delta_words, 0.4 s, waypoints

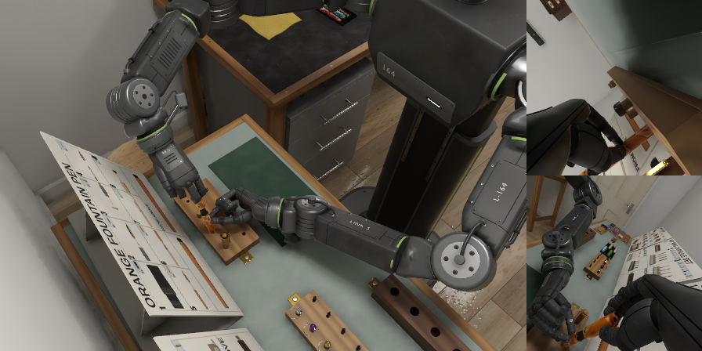R -128 737 489, 13 99 1, 57 -6 -82, 10, tips 13 28 104, 20 51 105, 6 50 105, -9 35 47, -18 35 43. L -98 848 495, -90 14 -40, 41 0 -91, 0, tips 13 -35 103, 14 -47 105, 6 -37 56, -9 -35 49, -18 -34 45. Base. Camera 917, 0 81 58, 100 0 0

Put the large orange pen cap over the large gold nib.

R right 2 down 9 tipaway 0 close 10t501511496i499495498m500494497r500500500l500500500 L left 3 near 4 tipaway 0t501497499i501506498m500500500r500500500l500500500 B500500500
